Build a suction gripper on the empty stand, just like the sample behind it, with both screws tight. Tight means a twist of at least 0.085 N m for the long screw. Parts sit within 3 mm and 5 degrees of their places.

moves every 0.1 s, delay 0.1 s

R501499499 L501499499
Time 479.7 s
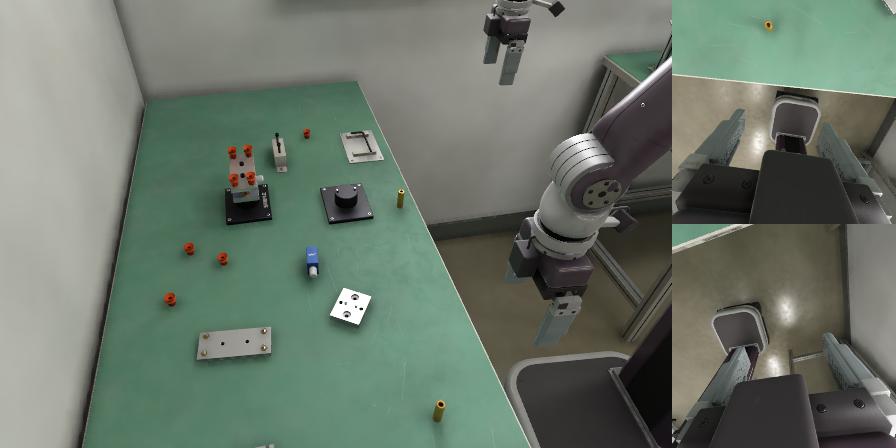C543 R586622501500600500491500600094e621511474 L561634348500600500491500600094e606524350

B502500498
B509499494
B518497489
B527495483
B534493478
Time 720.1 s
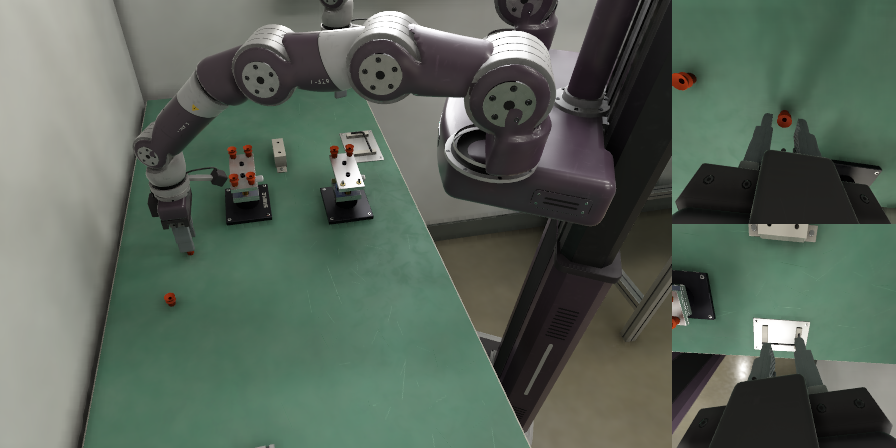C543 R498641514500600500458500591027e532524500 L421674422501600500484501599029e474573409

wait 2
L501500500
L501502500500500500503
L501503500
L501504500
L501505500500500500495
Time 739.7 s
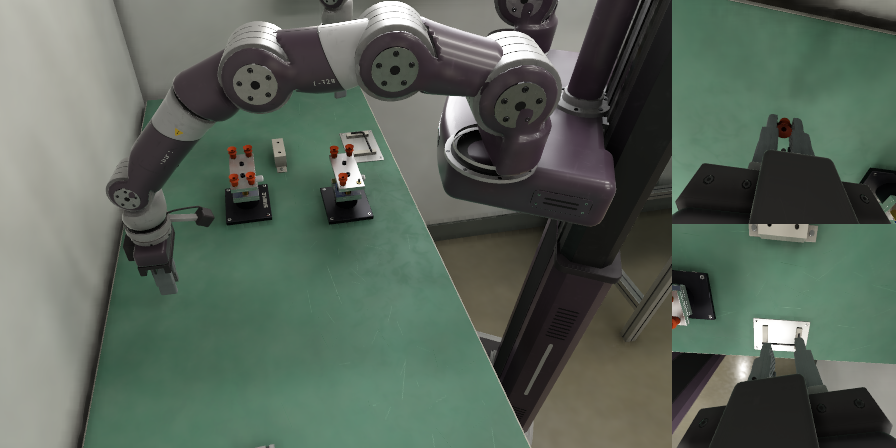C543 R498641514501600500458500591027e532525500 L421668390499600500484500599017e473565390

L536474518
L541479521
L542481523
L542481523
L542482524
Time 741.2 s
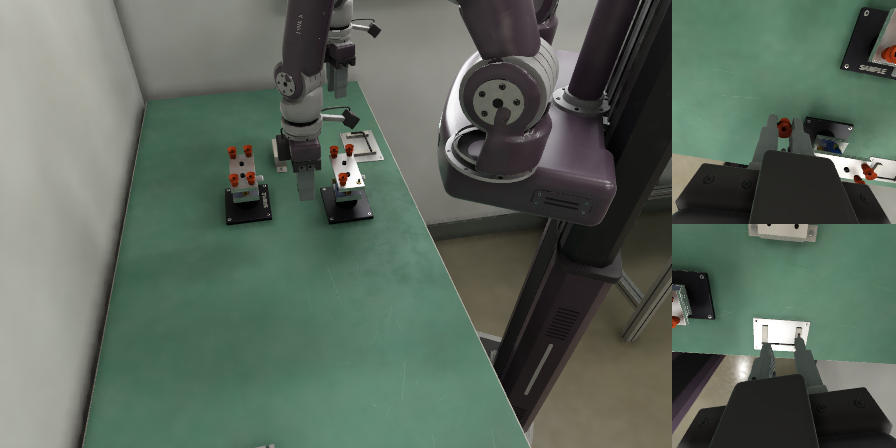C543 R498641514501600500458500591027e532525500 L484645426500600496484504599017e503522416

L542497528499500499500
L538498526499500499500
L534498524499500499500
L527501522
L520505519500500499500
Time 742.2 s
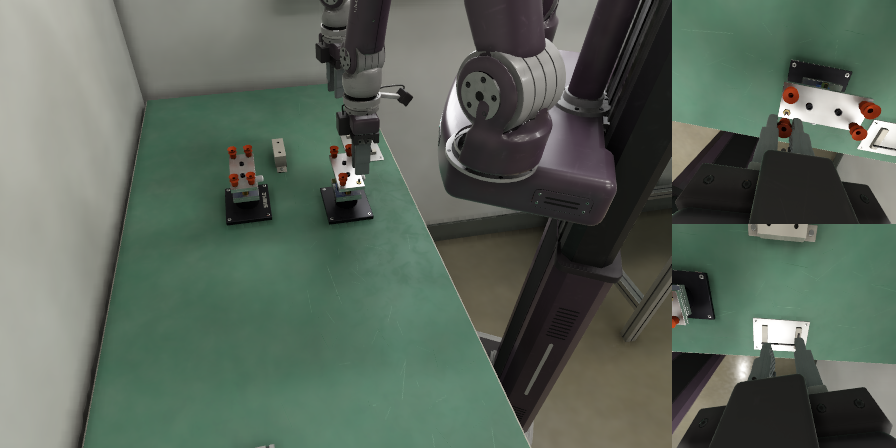C543 R498641515500600500458500591027e532525500 L509648447501600493484507598017e520524434

hold
L501499499
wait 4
L500500498
hold
hold
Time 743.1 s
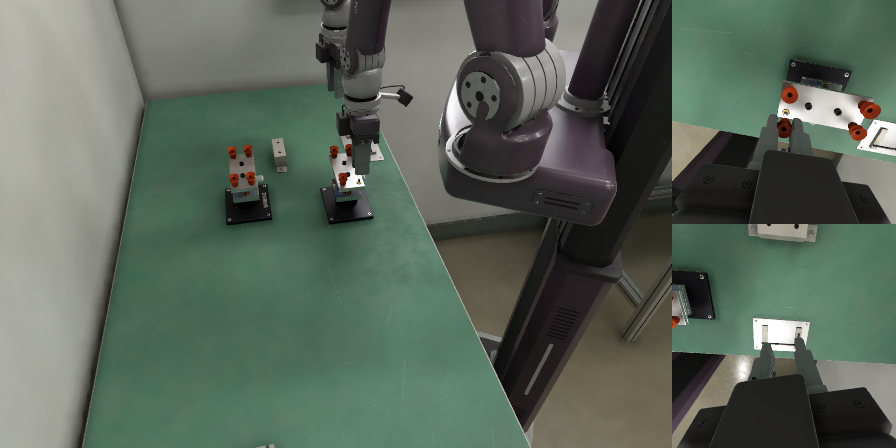C543 R498641515500600500458500591027e532525500 L509648447501600493484507598017e520524434

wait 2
L500500499
L500502499
L500503499
L500503499
L501503498
L501503498
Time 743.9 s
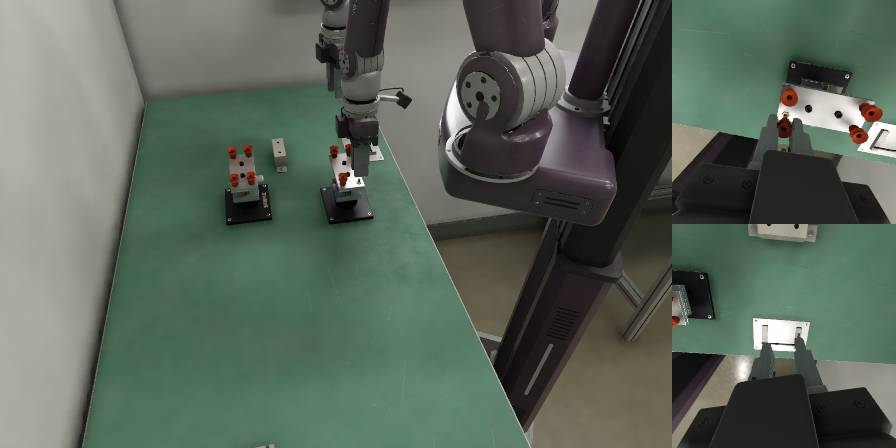C543 R498641515500600500458500591027e532525500 L508649447501600493484507598017e519525435

L501503499
L500503499
L500502499
hold
L501500500
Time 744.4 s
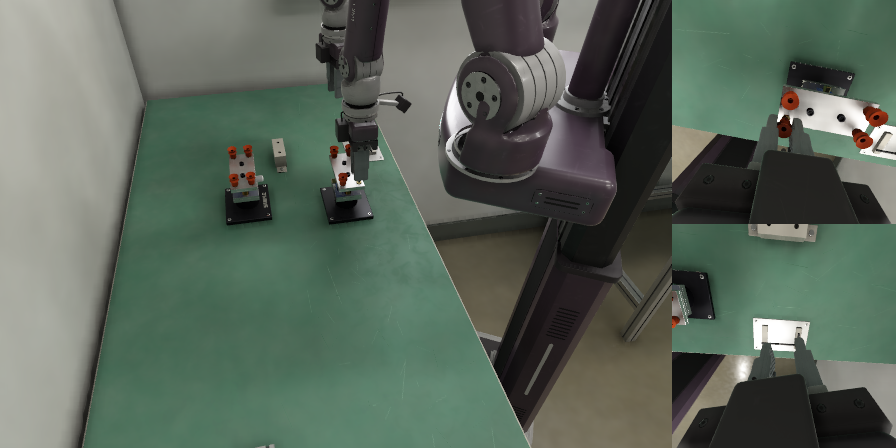C543 R498641515500600500458500591027e532525500 L508651447501600493484507598017e519527436

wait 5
L501500500
L501501500
L501502499
hold
L501501499
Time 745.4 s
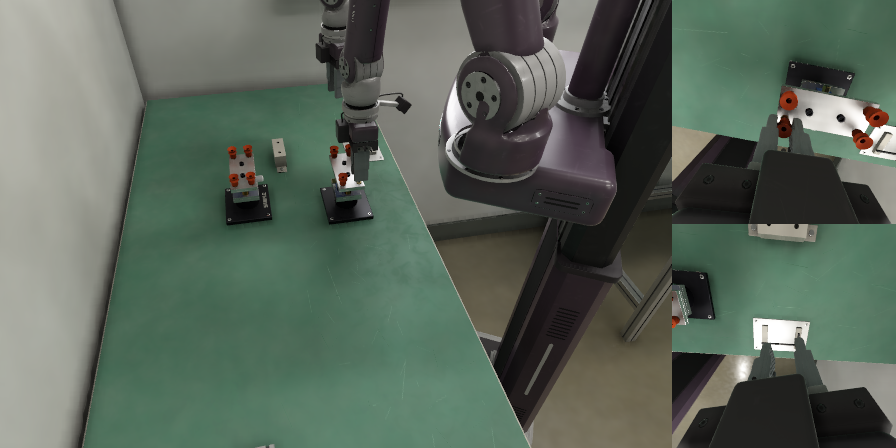C543 R498641515500600500458500591027e532525500 L508652447501600493484507598017e518527436

L501501500
L501501500
hold
hold
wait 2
L501501500
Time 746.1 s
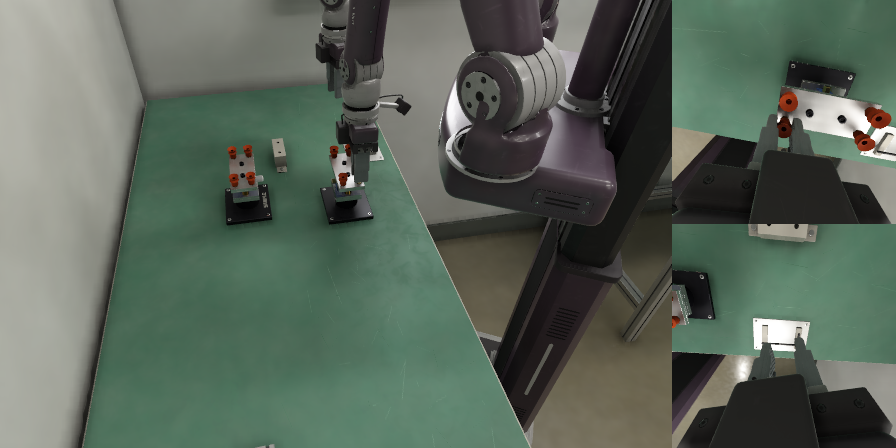C543 R498641515500600500458500591027e532525500 L508653447501600493484507598017e518528437

L501502500
L500502500
L500502500
hold
L500502500
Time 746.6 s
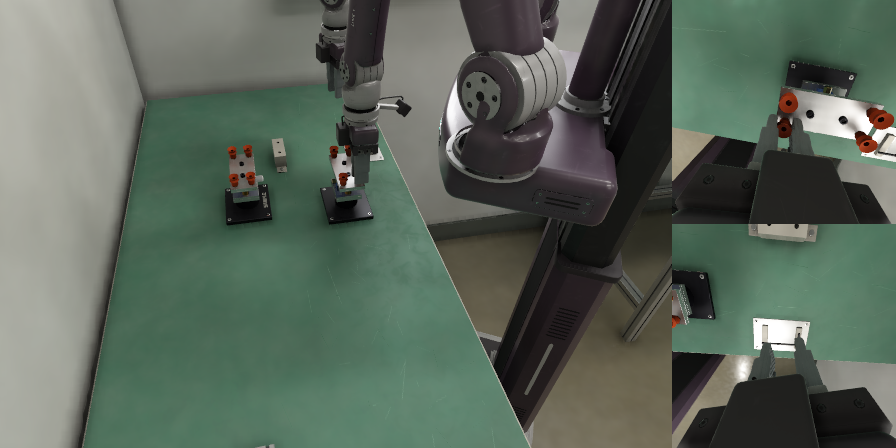C543 R498641514500600500458500591027e532525500 L509654447501600493484507598017e518529437

L500503500
hold
L499504500
hold
hold
hold
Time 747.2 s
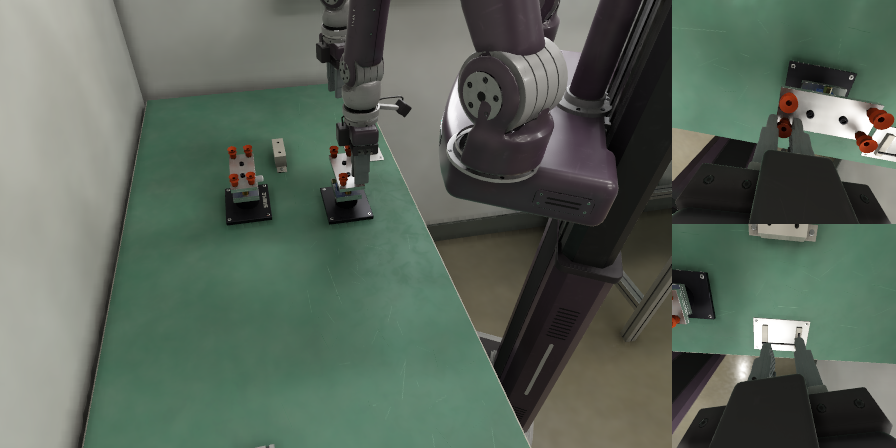C543 R498641514500600500458500591027e532525500 L509654447501600493484507598017e518529437

hold
L500504500
L500503499
hold
L500502499
L500500499
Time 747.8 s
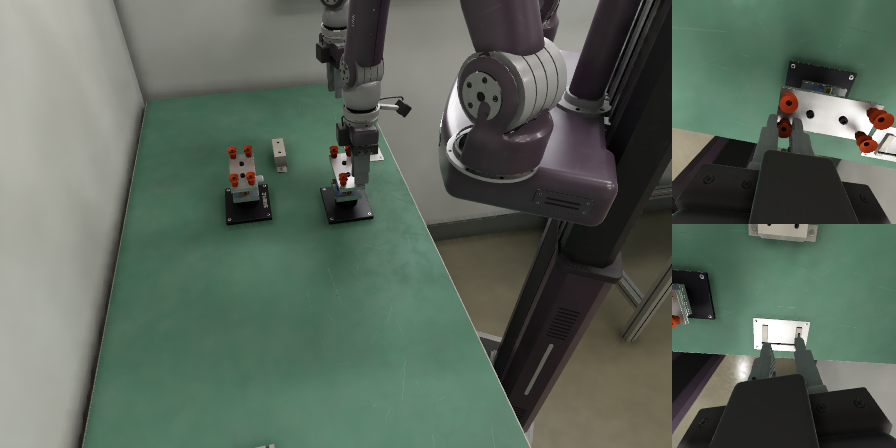C543 R498641515500600500458500591027e532525500 L509654447501600494484507598017e518529437

L500499499
hold
L500498499
hold
L500497499
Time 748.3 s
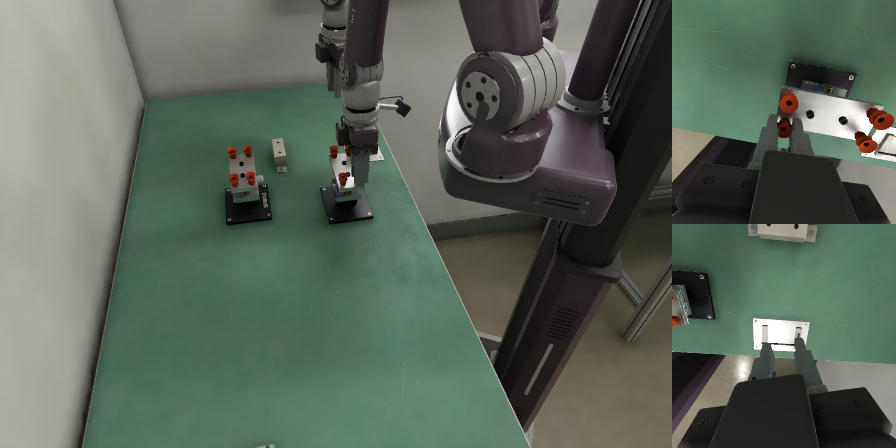C543 R498641515500600500458500591027e532525500 L508653447501600493484507598017e518529437

L501497499
hold
L501498499
hold
L501498499
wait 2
L501499499
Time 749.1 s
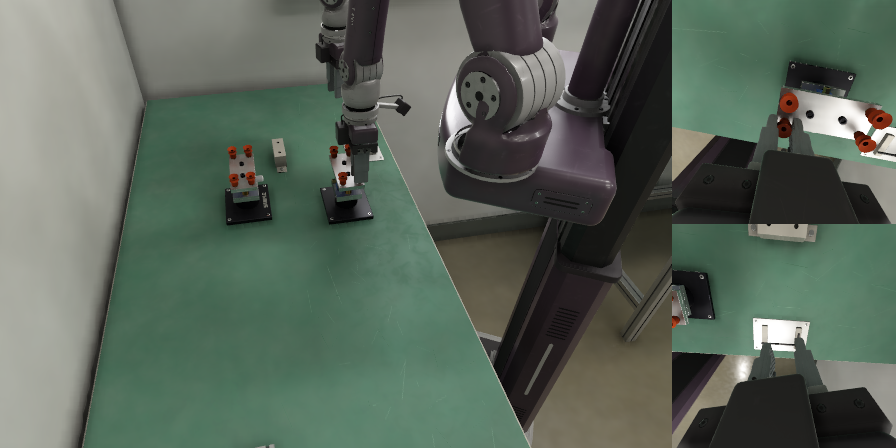C543 R498641515500600500458500591027e532525500 L508653447501600493484507598017e518528437

hold
hold
L501500499
hold
hold
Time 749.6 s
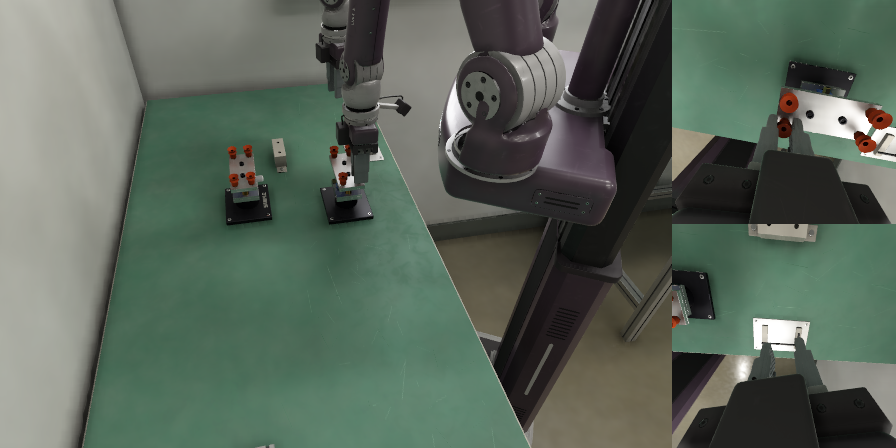C543 R498641515500600500458500591027e532525500 L508653447501600493484507598017e518528437

L501500499500500499500
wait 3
L500500499500500500514
L500500499500500500509
hold
hold
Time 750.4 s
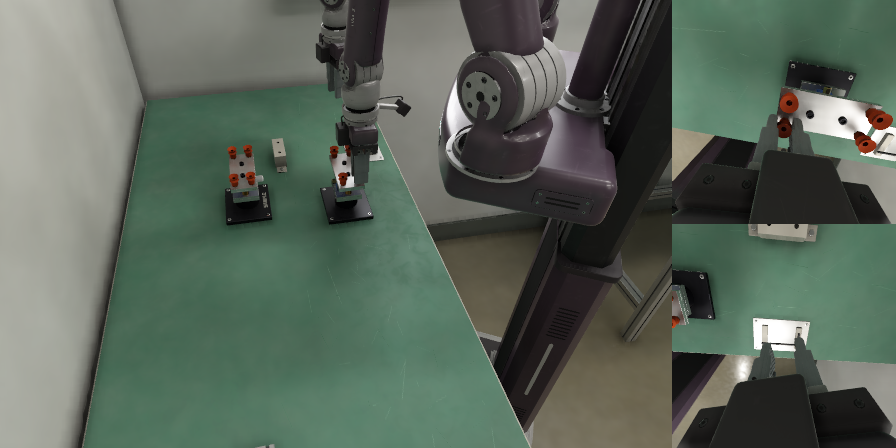C543 R498641515500600500458500591027e532525500 L508653447502600494484506598017e518528437

hold
hold
hold
hold
L501491500
L501483499500500500503
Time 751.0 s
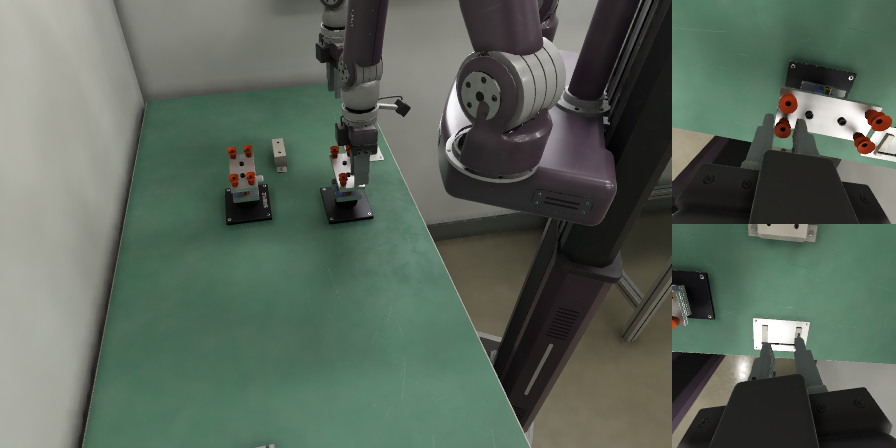C543 R498641515500600500458500591027e532525500 L508653447502600493484507598026e518528437

L499476495500501500500
L494474489500503500512
L485479477501506500500
L478486465502508500509
L476489462503509500500
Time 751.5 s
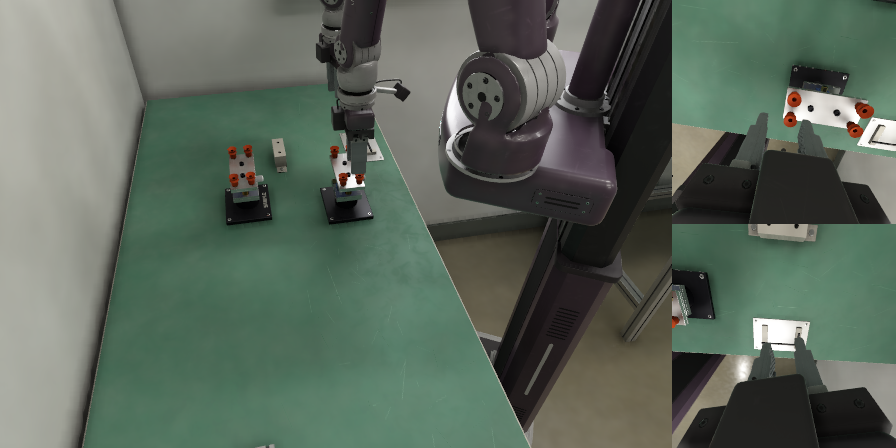C543 R498641515500600500458500591027e532525500 L505642442501600494489506599040e519519428

Re501500500 L477490464502509501506e484489473
L480491468501508501500
L484492474501507501504
L487494480501505500500
L490495484500504500500
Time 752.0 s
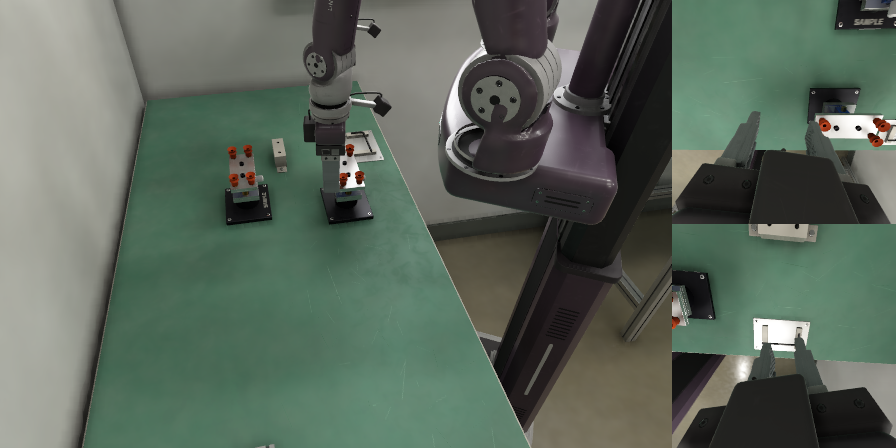C543 R498641514500600500458500591027e532525500 L494637426501600499504501600059e512514415

L494496489500503501500
L497497493
L499499497
hold
hold
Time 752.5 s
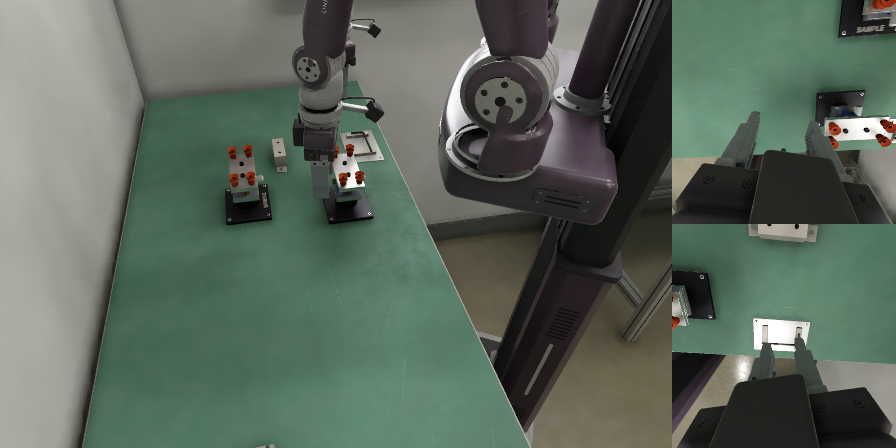C543 R498641514500600500458500591027e532525500 L490636421500600500508500600059e511513410

hold
hold
hold
hold
hold
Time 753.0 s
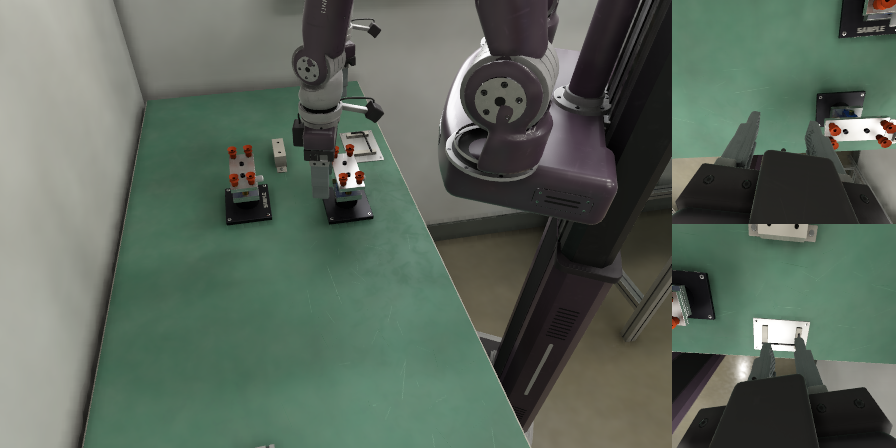C543 R498641514500600500458500591027e532525500 L490636421500600500508500600059e511513410

hold
hold
hold
hold
hold
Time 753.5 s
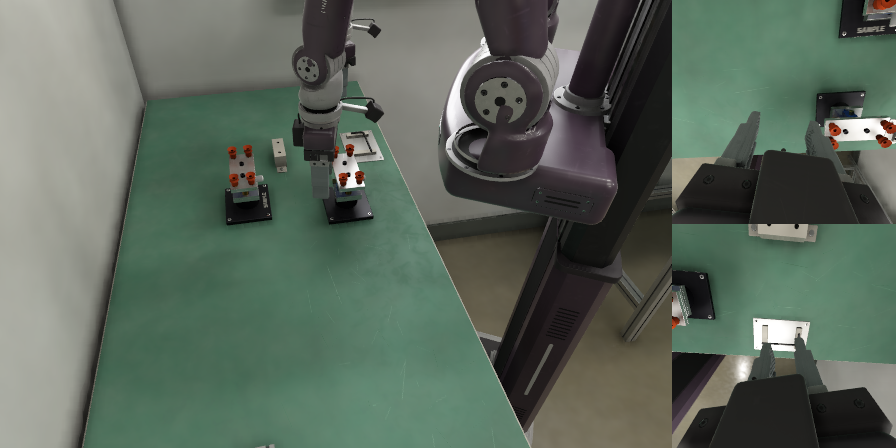C543 R498641514500600500458500591027e532525500 L490636421500600500508500600059e511513410

done
